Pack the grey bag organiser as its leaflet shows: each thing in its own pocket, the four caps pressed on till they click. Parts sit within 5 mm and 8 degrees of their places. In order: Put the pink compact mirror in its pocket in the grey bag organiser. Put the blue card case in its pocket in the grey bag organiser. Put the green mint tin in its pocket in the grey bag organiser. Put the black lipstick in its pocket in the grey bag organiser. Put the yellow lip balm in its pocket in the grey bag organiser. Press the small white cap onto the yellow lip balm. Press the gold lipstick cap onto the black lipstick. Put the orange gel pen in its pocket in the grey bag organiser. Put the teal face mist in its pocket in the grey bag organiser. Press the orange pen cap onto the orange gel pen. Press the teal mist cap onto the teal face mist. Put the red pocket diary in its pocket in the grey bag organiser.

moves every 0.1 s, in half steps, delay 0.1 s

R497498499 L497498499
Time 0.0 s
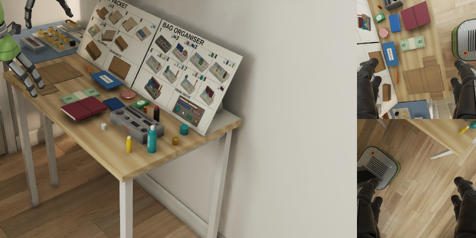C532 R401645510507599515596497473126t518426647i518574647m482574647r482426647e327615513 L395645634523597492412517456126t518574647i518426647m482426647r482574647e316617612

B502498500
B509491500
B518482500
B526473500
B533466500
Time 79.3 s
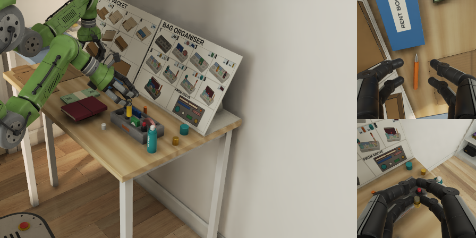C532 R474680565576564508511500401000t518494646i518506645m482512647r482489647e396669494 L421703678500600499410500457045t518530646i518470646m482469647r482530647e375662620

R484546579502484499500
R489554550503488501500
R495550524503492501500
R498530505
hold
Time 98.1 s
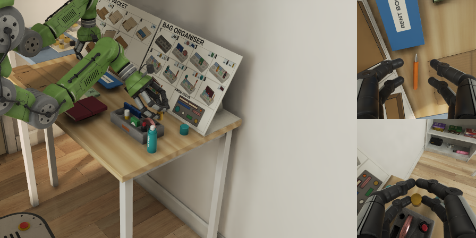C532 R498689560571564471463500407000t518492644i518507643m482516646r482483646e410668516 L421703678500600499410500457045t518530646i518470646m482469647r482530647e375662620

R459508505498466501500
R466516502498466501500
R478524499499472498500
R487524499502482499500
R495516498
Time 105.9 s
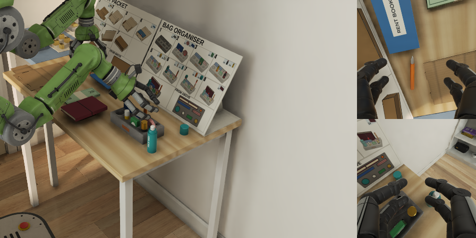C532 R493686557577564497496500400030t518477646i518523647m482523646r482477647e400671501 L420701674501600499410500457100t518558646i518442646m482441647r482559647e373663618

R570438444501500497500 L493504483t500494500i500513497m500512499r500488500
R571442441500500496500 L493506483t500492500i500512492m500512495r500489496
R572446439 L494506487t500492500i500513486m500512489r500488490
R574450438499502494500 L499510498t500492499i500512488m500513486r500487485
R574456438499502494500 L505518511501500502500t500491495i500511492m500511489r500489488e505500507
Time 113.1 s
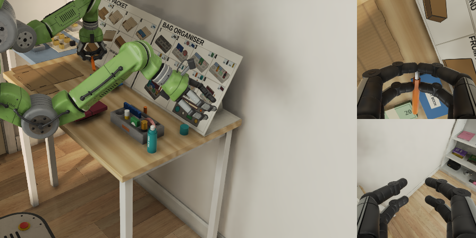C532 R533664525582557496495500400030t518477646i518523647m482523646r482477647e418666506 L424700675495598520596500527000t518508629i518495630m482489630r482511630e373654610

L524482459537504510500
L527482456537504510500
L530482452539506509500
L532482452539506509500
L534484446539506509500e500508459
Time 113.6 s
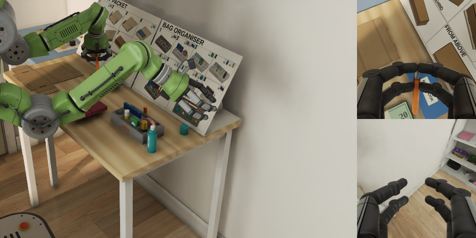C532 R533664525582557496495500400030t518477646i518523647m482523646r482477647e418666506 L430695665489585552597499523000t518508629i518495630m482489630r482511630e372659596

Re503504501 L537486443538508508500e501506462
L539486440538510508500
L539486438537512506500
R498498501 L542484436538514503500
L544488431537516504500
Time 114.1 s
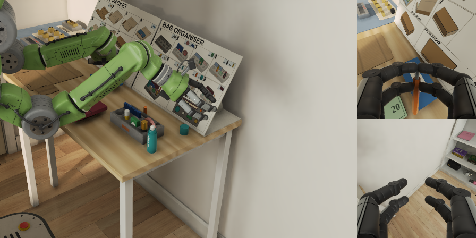C532 R533664525582557496495500400030t518477646i518523647m482523646r482477647e418667506 L441690651489561579599499515000t518508629i518495630m482489630r482511630e372661587

L547488428536520502500
L548488425533522501500
L549490422530524500500
L550490420530526498500
L552490419527530497500
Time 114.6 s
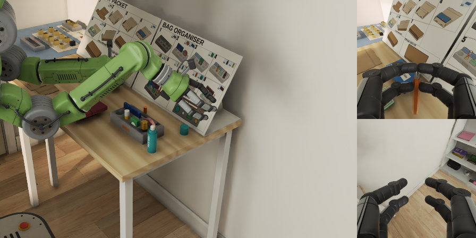C532 R533664525582557496495500400030t518477646i518523647m482523646r482477647e418667506 L454686632504533594600499496000t518508629i518495630m482489630r482511630e374664578

L552490419524534496500
L552490419520536496500
L552492419517536495500
L551492422513538494500
L550494424510540493500
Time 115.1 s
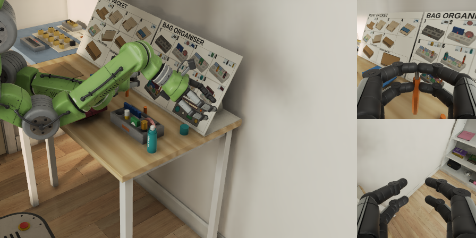C532 R533664525582557496495500400030t518477646i518523647m482523646r482477647e418667506 L469683611532512594595499468000t518508629i518495630m482489630r482511630e375666572

L551496426508540494500i500505496
L550496429507540495500
L550498429507540495500
L550500429505540496500
L555504424503530497500
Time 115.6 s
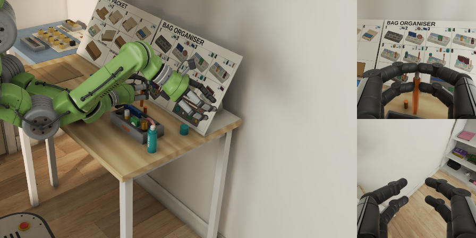C532 R533664525582557496495500400030t518477646i518523647m482523646r482477647e418667506 L484682590563503578578499437000t518508629i518495630m482489630r482511630e373668569

L555512424501520497500
L548518438
L532524458
L516516480
hold
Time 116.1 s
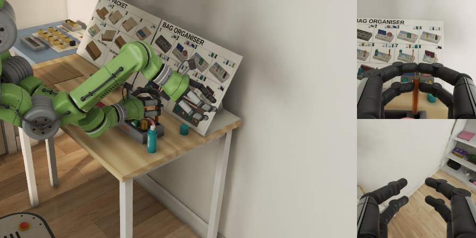C532 R533664525582557496495500400030t518477646i518523647m482523646r482477647e418667506 L497686573574500568568499426000t518508629i518495630m482489630r482511630e383665562

hold
hold
L498498501500502500500
hold
L497500503498500501500
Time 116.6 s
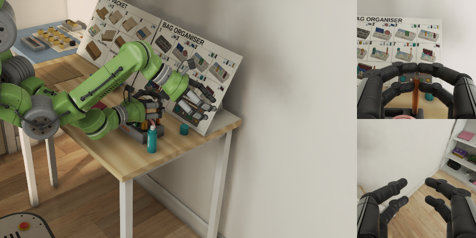C532 R533664525582557496495500400030t518477646i518523647m482523646r482477647e418667506 L497686572574500567567499426000t518508629i518495630m482489630r482511630e383665562

L497500508495500504500
L497500508
L497498503496500502500
L496502502
L498506501
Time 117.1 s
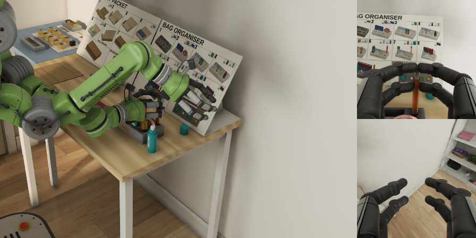C532 R533664525582557496495500400030t518477646i518523647m482523646r482477647e418667506 L497687573574504567567498426000t518508629i518495630m482489630r482511630e383665562

L498514501
L498514501
L496510502
hold
hold
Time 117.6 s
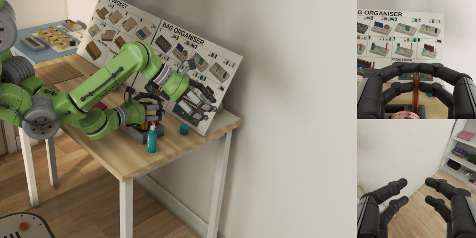C532 R533664525582557496495500400030t518477646i518523647m482523646r482477647e418667506 L497690573574504567567498426000t518508629i518495630m482489630r482511630e383665562

L497500499
hold
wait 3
L496496502
hold
hold
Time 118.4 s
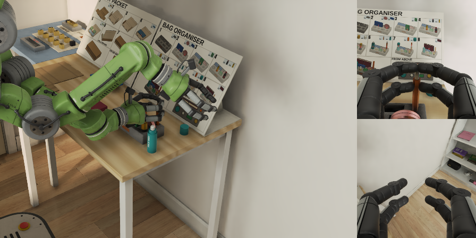C532 R533664525582557496495500400030t518477646i518523647m482523646r482477647e418667506 L497690573574504567567498426000t518507629i518495630m482489630r482512630e383665562

L496498502
hold
L496500502t500498500i500506496m500508495r500491495
L498512501i500507495m500509494r500490494
L498524501
L498528501m500509495
L496524502i500505496m500507496r500492495
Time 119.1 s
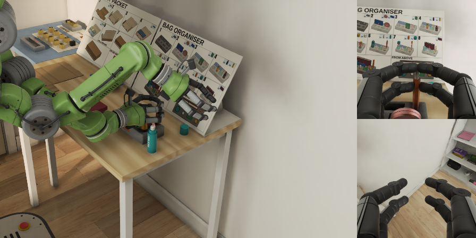C532 R533664525582557496495500400030t518477646i518523647m482523646r482477647e418667506 L497693574574504567567498426000t518507629i518495630m482489630r482512630e384665562

L496516502t500499500i500502499m500502499r500497499
L496508502t500501500i500499500m500499500r500501500
L497502499t500502500i500499500
Lt500503500i500498500m500498500r500502500
Lt500503500i500497500m500497500r500503500
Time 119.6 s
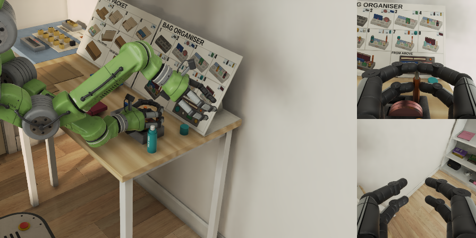C532 R533664525582557496495500400030t518477646i518523647m482523646r482477647e418667506 L497697574574504567567498426000t518508630i518494630m482489630r482512630e385666561

L498498501t500507500i500491500m500494500r500506500
Lt500509501i500488500m500492500r500508500
Lt500508501i500490501m500494501r500505501
hold
hold
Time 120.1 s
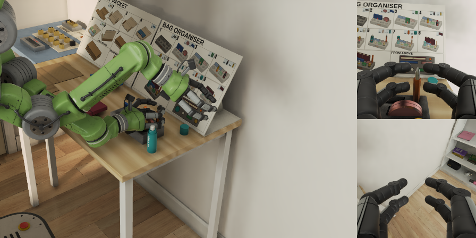C532 R533664525582557496495500400030t518477646i518523647m482523646r482477647e418667506 L497697574574504567567498426020t518518630i518483630m482481630r482520630e385665561

L498496501
hold
L496496502
hold
hold
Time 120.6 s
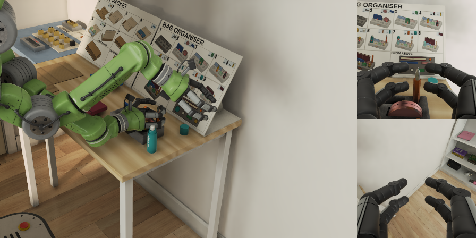C532 R533664525582557496495500400030t518477646i518523647m482523646r482477647e418667506 L497697574574504567567498426023t518520631i518481631m482480631r482520631e385666561

hold
L497478499
L501458502
L513442520498498501500
L523436543497498503500
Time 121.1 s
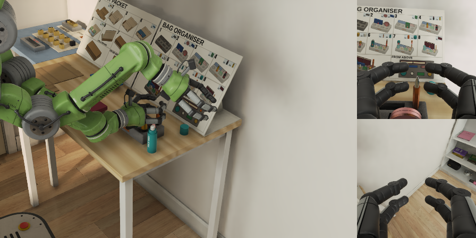C532 R533664525582557496495500400030t518477646i518523647m482523646r482477647e418667506 L497691574574504567567498426023t518520631i518481631m482480631r482520631e384665562

L521430565493496505500
L512430578492496508500
L498430588491494508500
L483438592491494508500
L471446595491494508500
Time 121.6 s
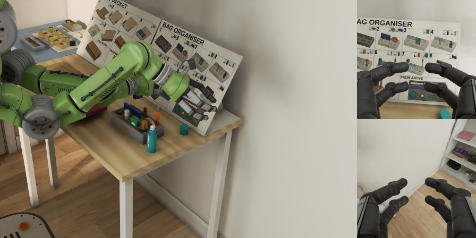C532 R533664525582557496496500400030t518477646i518523647m482523646r482477647e418667506 L501674593571514569570497429023t518520631i518480631m482480631r482520631e382662569

R494498502500502500500t500497500i500503500m500503500r500497500 L463454596491494508500
R481496510500510500500t500494500i500506500m500506500r500494500 L457460597491494508500
R463496520500518500500e496502506 L450466596491494508500e465486530
R437504536500524500500e476502510 L443470596491494508500e479490518
R418516548501528502500 L438476594491492508500
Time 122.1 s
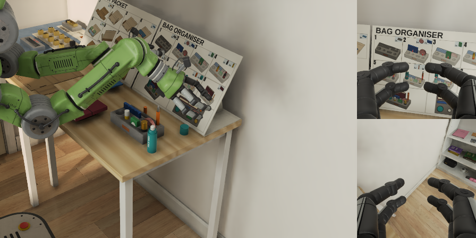C532 R528664528581557489487500401040t518472646i518528647m482528646r482472647e417667507 L490664618566525570573497432023t518520631i518480631m482480631r482520631e373660578

R409528552501528502500 L435482591491494508500
R409534552501526502500 L431486588491494508500
R411540551501526502500 L430490586491492508500
R415544550501526502500 L425496584491492510500
R418550548499526503500 L424502581491494510500
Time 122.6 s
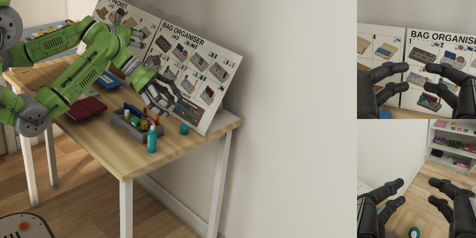C532 R505672541576558471464501407041t518471646i518529647m482529646r482471647e408668508 L473661642560537571577497436023t518520631i518480631m482480631r482520631e363659584

R423554544499528503500 L419506576491494510500
R444552533501524502500 L415514571489492509500
R467546519501518502500 L412522564489492509500
R485528506501510502500 L410532554489492511500
L409542541489492511500
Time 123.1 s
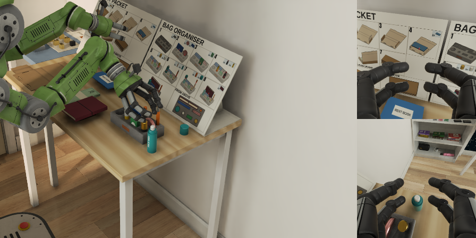C532 R491685549569559457447500415041t518471646i518529647m482529646r482471647e407668513 L451665660553548570580498440023t518520631i518480631m482480631r482520631e353658585

R499500498 L412554523491494510500
L418562507492494508500
L436556493494496507500
L457544486
L478526490
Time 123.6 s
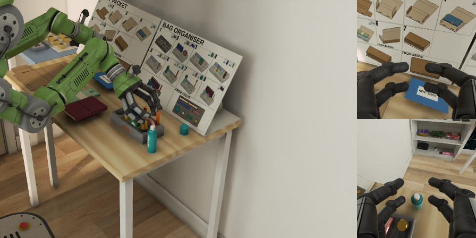C532 R491686549568559457446501416041t518471646i518529647m482529646r482471647e407668513 L431679664546557568583500444023t518520631i518480631m482480631r482520631e341660579

L493508494500498500500
hold
hold
hold
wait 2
L499500498
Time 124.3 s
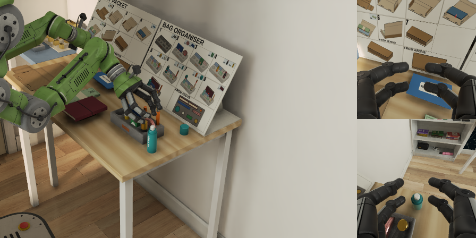C532 R491686549568559457446500416041t518471646i518529647m482529646r482471647e407668513 L430681663546557568583500444023t518520631i518480631m482480631r482520631e338661578

hold
hold
hold
R505524496
R509548492499498503500
R513558490
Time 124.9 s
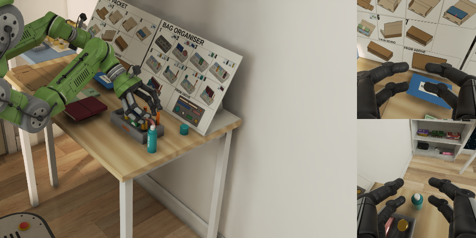C532 R491687549568559457446501416041t518471646i518529647m482529646r482471647e407669513 L430681663546557568583500444023t518520631i518480631m482480631r482520631e339661578

R511552491
R508540492
R504528494t500502500i500497500m500497500r500503500
R503516497t500508500i500491500m500492500r500509500
R501510497t500511500i500488500m500488500r500513500
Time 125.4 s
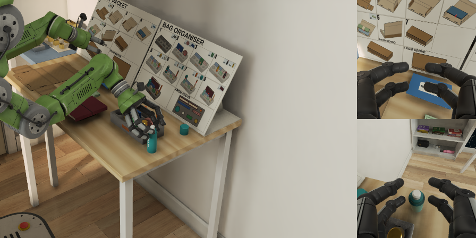C532 R494699547568560457447499415041t518471646i518528647m482529646r482471647e407672511 L430681663546557568583500444023t518520631i518480631m482480631r482520631e339661578

Rt500503500i500498499m500498500r500502499
Rt500504499i500492498m500492498r500508498
Rt500508497i500486495m500485495r500516494
Rt500514495i500478492m500477491r500524491
Ri500483493
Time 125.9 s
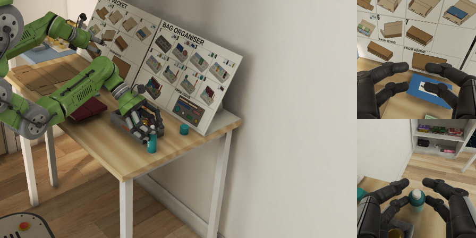C532 R494701547568560457447499415016t518482645i518515645m482521646r482479646e407672511 L430682663546557568583500444023t518520631i518480631m482480631r482520631e339661578

Ri500492496m500478491r500522491
hold
Rt500502499
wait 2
R499490498m500478491
R497478499
R497460499
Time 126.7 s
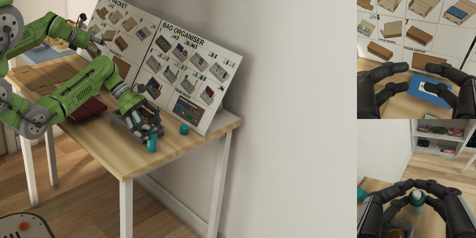C532 R494700546568560457447499415000t518490642i518503640m482521646r482480646e407672511 L430682663546557568583500444023t518520631i518480631m482480631r482520631e338661578

R497450499
R500464500
R500486500
hold
R499498498
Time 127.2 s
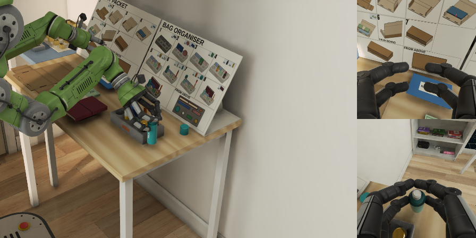C532 R494692547568560457447499415000t518490642i518503640m482521646r482480646e408670512 L430681663546557568583500444023t518520631i518480631m482480631r482520631e338661578

R495496498
R478482501500494500500
R459468505500486500500
R437460520501474497500
R426460540500468500500
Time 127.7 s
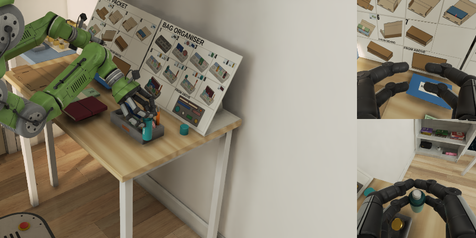C532 R489688548571560462453500412000t518490642i518503640m482521646r482480646e405670509 L430682663546557568583500444023t518520631i518480631m482480631r482520631e338661578

R422466557500466500500
R427474568500464500500
R432482575500464500500
R436490580498464501500
R444500583500462500500
